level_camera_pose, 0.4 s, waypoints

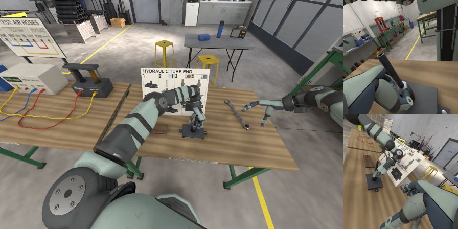R 377 412 338, -36 91 -21, -50 0 87, 81, tips 13 -10 103, 18 89 104, 3 89 105, -11 90 102. L 130 550 379, -29 90 -31, -72 0 70, 12, tips 16 -22 91, 15 -54 91, 6 -38 53, -9 -36 46. Base. Head 25 49. Camera 613, 0 76 65, 100 0 0
R594603335464591479450500587081t500500500i500500500m500500500r500500500 L532638345471590469428500570012t500500500i500500500m500500500r500500500 B500500500 E500500

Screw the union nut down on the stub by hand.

L533638345470591470429500570020t499508500i499493500m500500502r500500501
